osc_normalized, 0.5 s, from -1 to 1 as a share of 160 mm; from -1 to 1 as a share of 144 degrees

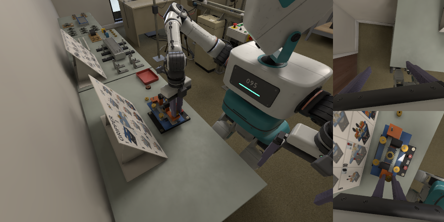R 409 -148 110, 0 0 -100, -99 -17 0, 23. L 346 293 207, 0 0 -100, 23 -97 0, 128. Base. Camera 684 266 651, -32 -60 -73, -85 52 -5

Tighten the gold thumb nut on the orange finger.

[0.000, 0.000, 0.000, 0.000, 0.000, -0.011, 0.41, 0.000, 0.000, 0.000, 0.000, 0.000, 0.000, -1.00, 0.000, 0.000, 0.000]
